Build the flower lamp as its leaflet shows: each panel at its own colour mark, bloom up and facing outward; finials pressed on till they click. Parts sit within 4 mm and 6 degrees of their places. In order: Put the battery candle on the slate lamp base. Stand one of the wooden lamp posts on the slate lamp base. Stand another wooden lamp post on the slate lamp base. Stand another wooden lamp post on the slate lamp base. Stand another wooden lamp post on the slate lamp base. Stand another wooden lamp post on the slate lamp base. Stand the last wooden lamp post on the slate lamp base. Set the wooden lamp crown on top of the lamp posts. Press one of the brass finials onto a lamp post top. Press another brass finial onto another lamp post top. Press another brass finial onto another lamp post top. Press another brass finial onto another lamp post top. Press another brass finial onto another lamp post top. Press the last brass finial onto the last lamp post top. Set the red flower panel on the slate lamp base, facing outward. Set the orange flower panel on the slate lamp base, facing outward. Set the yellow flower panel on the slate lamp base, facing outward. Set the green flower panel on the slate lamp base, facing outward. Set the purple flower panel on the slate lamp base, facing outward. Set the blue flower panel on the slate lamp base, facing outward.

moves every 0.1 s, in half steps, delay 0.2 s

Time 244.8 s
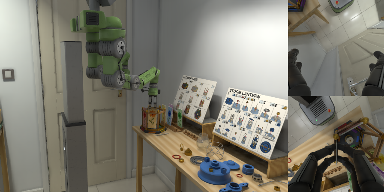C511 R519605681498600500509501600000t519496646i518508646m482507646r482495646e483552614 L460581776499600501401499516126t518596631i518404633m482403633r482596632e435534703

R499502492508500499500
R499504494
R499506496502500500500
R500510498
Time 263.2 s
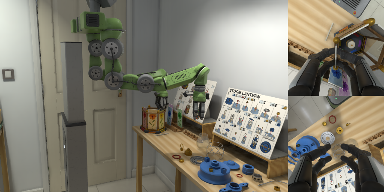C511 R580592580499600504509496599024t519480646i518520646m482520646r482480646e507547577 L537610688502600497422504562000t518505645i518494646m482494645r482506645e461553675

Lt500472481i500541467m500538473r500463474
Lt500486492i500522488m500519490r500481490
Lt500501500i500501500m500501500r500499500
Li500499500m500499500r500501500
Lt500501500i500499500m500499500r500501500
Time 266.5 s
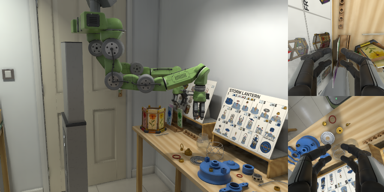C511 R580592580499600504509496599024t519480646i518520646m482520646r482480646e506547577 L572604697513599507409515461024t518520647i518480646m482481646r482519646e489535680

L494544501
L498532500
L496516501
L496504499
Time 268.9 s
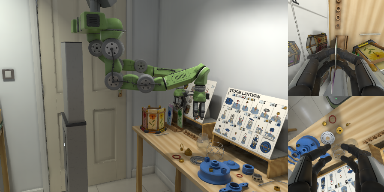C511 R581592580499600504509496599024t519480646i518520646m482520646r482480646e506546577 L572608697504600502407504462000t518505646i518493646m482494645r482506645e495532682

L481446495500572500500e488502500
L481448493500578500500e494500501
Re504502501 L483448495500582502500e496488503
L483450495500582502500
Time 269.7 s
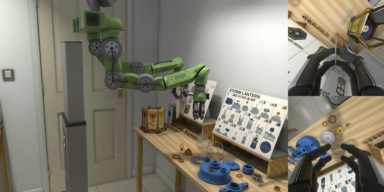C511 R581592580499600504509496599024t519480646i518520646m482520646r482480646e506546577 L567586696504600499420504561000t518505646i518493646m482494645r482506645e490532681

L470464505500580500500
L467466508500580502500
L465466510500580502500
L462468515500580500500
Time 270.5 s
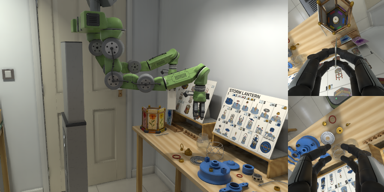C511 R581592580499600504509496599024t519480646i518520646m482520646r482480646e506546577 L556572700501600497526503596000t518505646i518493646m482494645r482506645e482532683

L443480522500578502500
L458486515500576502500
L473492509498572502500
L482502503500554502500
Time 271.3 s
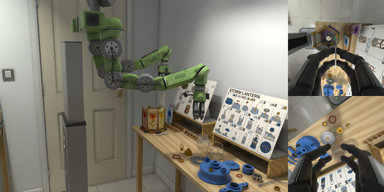C511 R580592580499600504509496599024t519480646i518520646m482520646r482480646e506546577 L543568705497600498592504538000t518505646i518493646m482494645r482506645e473531684

hold
L496498499500502498500
L495502497499506496500
L495516497e495514497
L495530497e495514497
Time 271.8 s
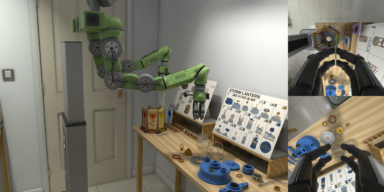C511 R580591580500600504509496599024t519480646i518520646m482520646r482480646e506546577 L543568704497600498593503536000t518505646i518493646m482494645r482506645e473532683

L496522499
L498508500
hold
hold
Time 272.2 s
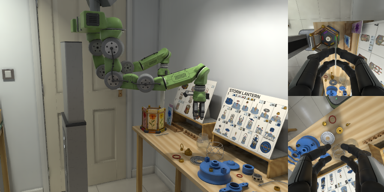C511 R580591580500600504509496599024t519480646i518520646m482520646r482480646e506546577 L543572704498600498594502535000t518505646i518493646m482494645r482506645e472534683

hold
L496498501t500469478r500459465
L498498502
L498502502e504498501
Re502500502 L496506501e500496500
L496508501e500500498
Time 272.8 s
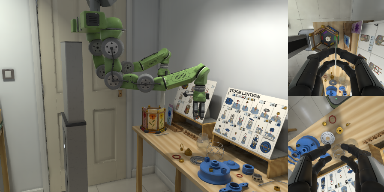C511 R580591580500600504509496599024t519480646i518520646m482520646r482480646e506546577 L543573704498600498594502535000t519505646i518493646m482494645r482505645e472534683

L496510501e500502500
L496510501
L496508501
L496510501
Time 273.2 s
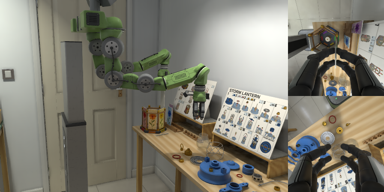C511 R580591580500600504509496599024t519480646i518520646m482520646r482480646e506546577 L543575704498600498594502535000t519505646i518493646m482494645r482505645e471534683

L498508500
L498504500
hold
hold
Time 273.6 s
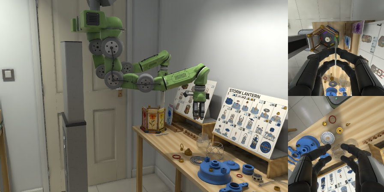C511 R580592580499600504509496599024t519480646i518520646m482520646r482480646e506546577 L543577704498600498594503535000t519505646i518493646m482494645r482505645e471535683

hold
Re504502501 L498518500502500498500e498504498
L498542498
L496566499502500498500
L496580499503500495500
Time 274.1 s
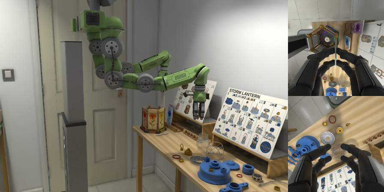C511 R580592580499600504509496599024t519480646i518520646m482520646r482480646e506546577 L543580704499600499594502535000t519505646i518493646m482494645r482505645e470537682

L494584499503500493500
L494578499503500493500
L494562501
L496542501501500496500
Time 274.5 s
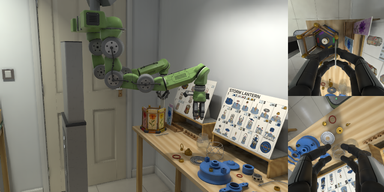C511 R580592580499600504509496599024t519480646i518520646m482520646r482480646e507546577 L543596704501600500594499535000t519505646i518493646m482494645r482505645e467548681

L496520501
hold
hold
hold
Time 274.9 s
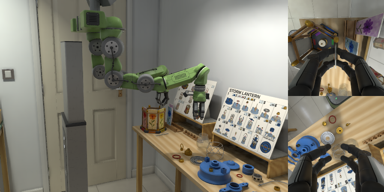C511 R580592580499600504509496599024t519480646i518520646m482520646r482480646e507546577 L542604704503600501594497535000t519505646i518493646m482494645r482505645e465552681

hold
L498502500
L498508500500500502500
L500508500
L500506500499498504500
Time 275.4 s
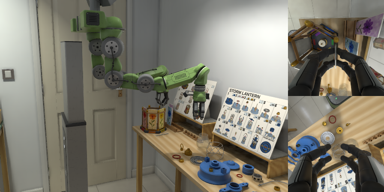C511 R580591580499600504509496599024t519480646i518520646m482520646r482480646e507546577 L542605704503600501594497535000t519505646i518493646m482494645r482505645e465552681

L498502500497498507500
L500500502497500507500
L498502502497502505500
L498504500498500502500
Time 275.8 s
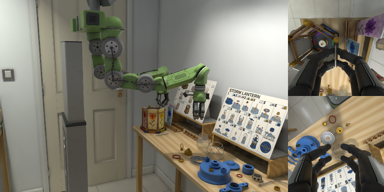C511 R580592580500600504509496599024t519480646i518520646m482520646r482480646e507546577 L543606704499600500593501536000t519505646i518493646m482494645r482505645e468550682

L496508501
L496508501
L496510501
L498510500
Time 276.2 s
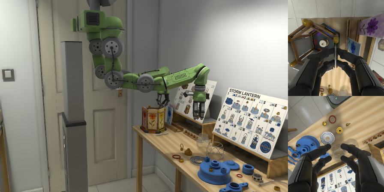C511 R580592580499600504509496599024t519480646i518520646m482520646r482480646e506546577 L543608704497600499593503535000t519505646i518493646m482494645r482505645e469551682

L498508498
L498504498
hold
hold
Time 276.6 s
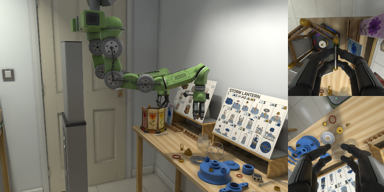C511 R580592580499600504509496599024t519480646i518520646m482520646r482480646e506546577 L543610704497600499593503535000t519505646i518493646m482494645r482505645e469551682

L496498501t500475484i500537473m500536475r500465473
Lt500490495i500516492m500516493r500485492
Lt500501500i500500501m500500501r500500501
Lt500501500i500499500m500499500r500501500
Lt500501499i500499499m500499499r500501499
Lt500501499i500498499m500499499r500501499
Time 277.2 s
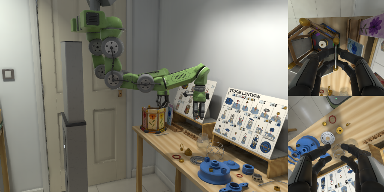C511 R580591580499600504509496599024t519480646i518520646m482520646r482480646e506546577 L543610704498600499593503535000t519507646i518491647m482492647r482507646e469551682

Lt500505500i500496500m500496500r500504500
Lt500512500i500489500m500488500r500512500
Lt500510501i500491501m500490501r500511501
Lr500507501
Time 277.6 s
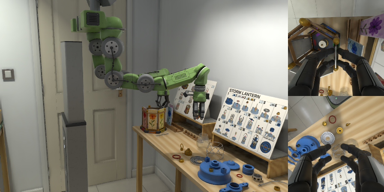C511 R580592580499600504509496599024t519480646i518520646m482520646r482480646e507546577 L543610704497600499593503535007t519511646i518488646m482489646r482511646e469551682

L498496500i500498500m500498500
L498478500t500501500
L500456502500496500500
L500458502500470500500
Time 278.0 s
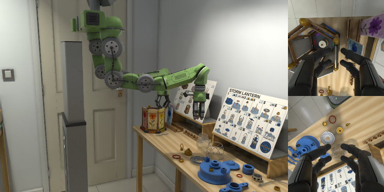C511 R580591580499600504509496599024t519480646i518520646m482520646r482480646e506546577 L543609704497600499593503535023t519519647i518480647m482481647r482519646e469551682

L501474506498440502500
L503488508498426502500
L508490511498422502500
L507494515498420502500
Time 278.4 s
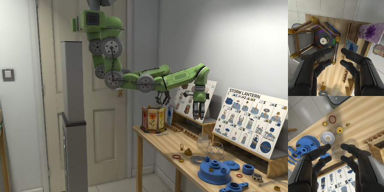C511 R580591580500600504509496599024t519480646i518520646m482520646r482480646e506546577 L543602705497600498579503561024t519520646i518480646m482480646r482519646e470546683

L510494521498420500500
L510496525496422499500
L511496527496422499500
L514496532498422500500
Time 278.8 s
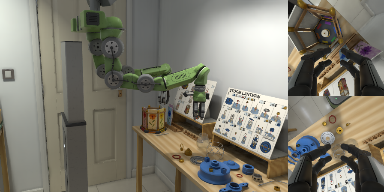C511 R580592580499600504509496599024t519480646i518520646m482520646r482480646e506546577 L545601710498600495533505594024t519520646i518480646m482480646r482519646e473541686

L517496538498422500500
L522496543498422498500e519492527
L522498543498422498500
L522498543498422498500
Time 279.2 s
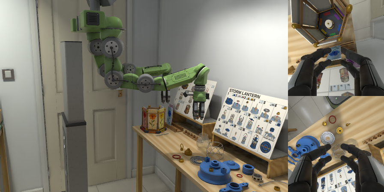C511 R580591580500600504509496599024t519480646i518520646m482520646r482480646e506547577 L548601717501600493475508597024t519520646i518480646m482480646r482519646e476537691

L520498543499420496500
L517500538499420496500
L514498534499422496500
L513496528499422496500
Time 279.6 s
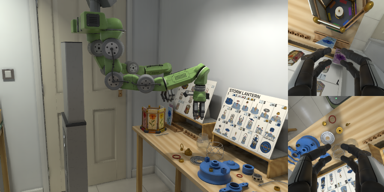C511 R581591580500600504509496599024t519480646i518520646m482520646r482480646e507547577 L553601726507600493426509567024t519520646i518480646m482480646r482519646e479534696

L512498524501422496500
L509498519501422496500
L506498513501422496500
L504498510502426498500
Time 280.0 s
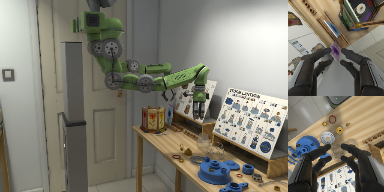C511 R580591580500600504509496599024t519480646i518520646m482520646r482480646e507547577 L555601732511599498402512516024t519520646i518480646m482480646r482519646e480532697

L503500506502432498500
L503508504500456498500
L503516504500480498500
L501514504
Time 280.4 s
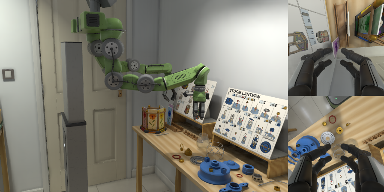C511 R580591580500600504509496599024t519480646i518520646m482520646r482480646e507547577 L557601733512599505407513465024t519520646i518480646m482480646r482519646e481530696

hold
hold
hold
L498510498
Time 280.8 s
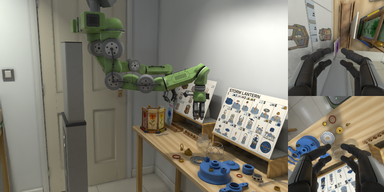C511 R580592580499600504509496599024t519480646i518520646m482520646r482480646e507547577 L557604733512599506409513461024t519520646i518480646m482480646r482519646e482531697

L497522496
L498518498
hold
hold
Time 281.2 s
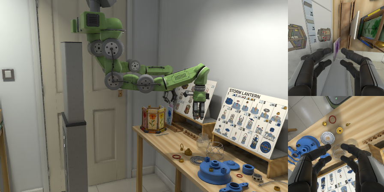C511 R580591580500600504509496599024t519480646i518520646m482520646r482480646e507547577 L557607733512599506409513461024t519520646i518480646m482480646r482519646e482532697

hold
hold
L496502499502502500500
L495508497e500514498
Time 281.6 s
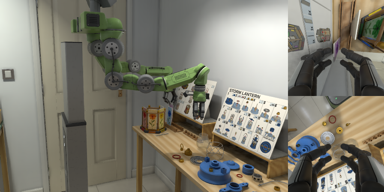C511 R580591580500600504509496599024t519480646i518520646m482520646r482480646e507547577 L557607733512599506409514461024t519520646i518480646m482480646r482519646e482532697

L495510497
L496510499
L498508500
L496510501
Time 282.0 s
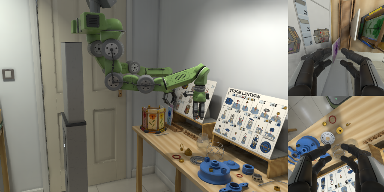C511 R580591580499600504509496599024t519480646i518520646m482520646r482480646e507547577 L557609733512599506408514462024t519520646i518480646m482480646r482519646e482535696

L496508501
L496508499
L498508498
L498508498
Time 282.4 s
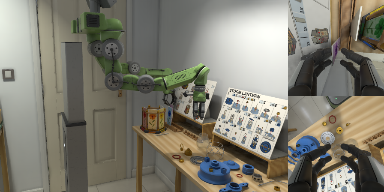C511 R580591580500600504509496599024t519480646i518520646m482520646r482480646e507547577 L557611733512599506408514462024t519520646i518480646m482480646r482519646e482535696

hold
hold
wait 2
Lt500495500i500504500m500505500r500495500
hold
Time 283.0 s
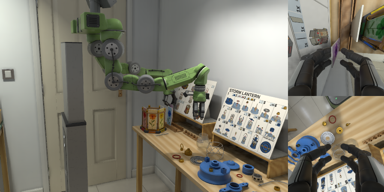C511 R580591580500600504509496599024t519480646i518520646m482520646r482480646e507547577 L557613733512599506408514462024t519520646i518480646m482480646r482519646e482536696

Lt500495500i500504500r500495500
Lt500495500i500504500m500505500r500495500
Lt500495500i500504500m500505500r500495500
Lt500495500i500504500m500505500r500495500
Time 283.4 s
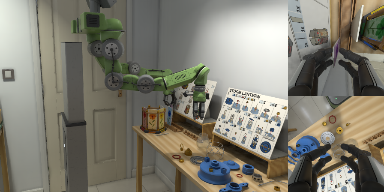C511 R580591580499600504509496599024t519480646i518520646m482520646r482480646e507547577 L557613733512599506408514462013t519513646i518485646m482486646r482514647e482536696

Lt500495500i500505500m500505500r500495500
Lt500495500i500505500m500505500r500495500
Lt500496500i500505500m500505500r500495500
Lt500499499i500501499m500502499r500498499
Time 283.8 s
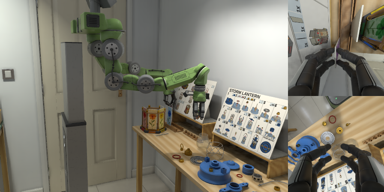C511 R580591580500600504509496599024t519480646i518520646m482520646r482480646e507547577 L557613733512599506408514462001t519507647i518490647m482491647r482508647e482536696

Lt500487493i500519490m500519489r500481489
Lt500475484i500535476m500535475r500465475
Lt500468477i500543465m500544464r500456464
Lt500470478i500543466m500543465r500458465
L496494501498500502500r500458466
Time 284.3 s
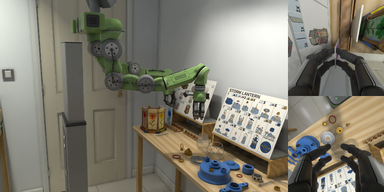C511 R580591580499600504509496599024t519480646i518520646m482520646r482480646e507547577 L557613733512599506408514462000t519505645i518492645m482493646r482506645e482536696

L494486499495500507500t500471480r500459467
L494480499494498511500e522478512
L494478499496500511500
L490470500495500509500
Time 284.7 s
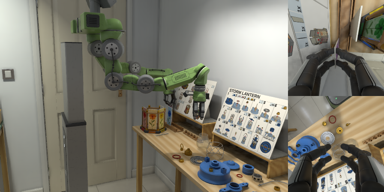C511 R580591580500600504509496599024t519480646i518520646m482520646r482480646e507547577 L557611733509600504408510462000t519504645i518492645m482493645r482505645e485533698

L484454503
L470444501500500500500
L455436498503500495500
L444428492
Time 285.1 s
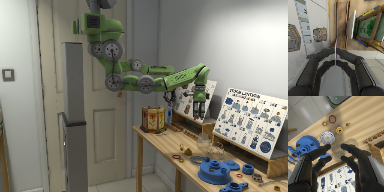C511 R581592580499600504509496599024t519480646i518520646m482520646r482480646e507548577 L555604733504600502408505461000t519504645i518492645m482493645r482505645e483529698

L437424489502500498500
L437420491502500498500
L438418493500500498500
L443420502499500496500
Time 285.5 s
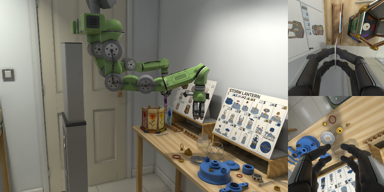C511 R580591580499600504509496599024t519480646i518520646m482520646r482480646e507548577 L544588731508600505408509462000t519504645i518492645m482493645r482505645e469528693

L452426516501500496500
L466440528502500498500
L481460532
L492478526500500500500
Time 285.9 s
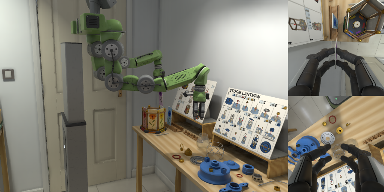C511 R580591580499600504509496599024t519480646i518520646m482520646r482480646e507548577 L533572733512599506409514462000t519504645i518492645m482493645r482505645e461524691

hold
hold
hold
hold
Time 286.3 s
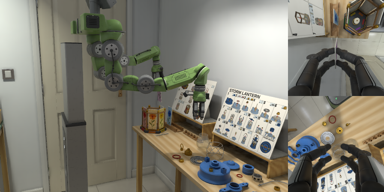C511 R581592580499600504509496599024t519480646i518520646m482520646r482480646e507548577 L532568738512599506409514462000t519504645i518492645m482493645r482505645e462522693

hold
hold
B499494500
L498498500 B498483500
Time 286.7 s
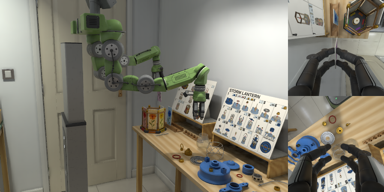C511 R580591580500600504509496599024t519480646i518520646m482520646r482480646e507548577 L532568737512599506409514462000t519504645i518492645m482493645r482505645e461522693

B497471500
B496460500
B495452500
L502496487502500500500 B494446501
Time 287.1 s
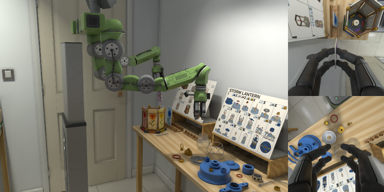C511 R582591574500600503509497600024t519480646i518520646m482520646r482480646e510548567 L534569731513599505409514462000t519504645i518492645m482493645r482505645e465522682

B494443501
B494443501
B494447500
B494452500
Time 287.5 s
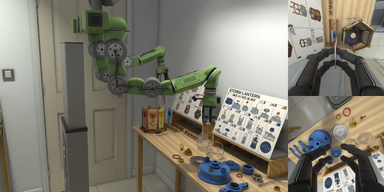C511 R590592550500600504509496599024t519480646i518520646m482520646r482480646e518548544 L542568707513599507409514462000t519504645i518492645m482493645r482505645e472522660

B496460500
B497470501
B498482500
hold
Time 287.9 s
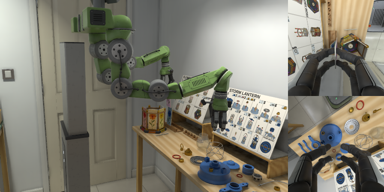C511 R596592531499600505509496599024t519480646i518520646m482520646r482480646e523548528 L548568688513599507409514462000t519504645i518492645m482493645r482505645e477522644

hold
hold
hold
hold
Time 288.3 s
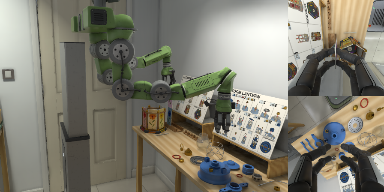C511 R597591529500600504509496600024t519480646i518520646m482520646r482480646e523548526 L548568687513599506409514462000t519504645i518492645m482493645r482505645e478523642

hold
hold
hold
hold
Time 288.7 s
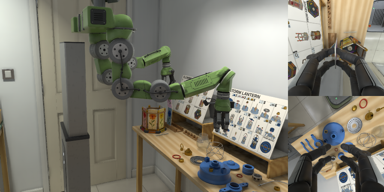C511 R597592529499600504509496599024t519480646i518520646m482520646r482480646e523548526 L548568686513599506409514462000t519504645i518492645m482493645r482505645e478522642

hold
L483492517498514500500
Re502498502 L469482530498528502500e500508520
L449474545499540504500
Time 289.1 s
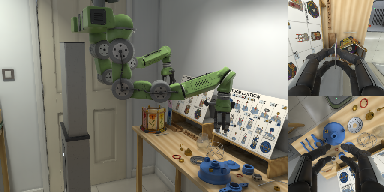C511 R597591529499600504509496600024t519480646i518520646m482520646r482480646e523548526 L548568687513599506408514463000t519504645i518492645m482493645r482505645e477522642

L431474557499548506500
L418472563499550504500
L412476564499548504500
L407476563501546506500
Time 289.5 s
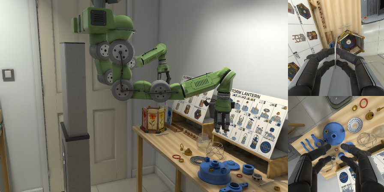C511 R597591529499600504509496599024t519480646i518520646m482520646r482480646e523547526 L537563697511599502401511493000t519504645i518492645m482493645r482505645e474522649

L408482557501546506500
L418496543501548506500
L431510524503550506500
L450524503503548506500
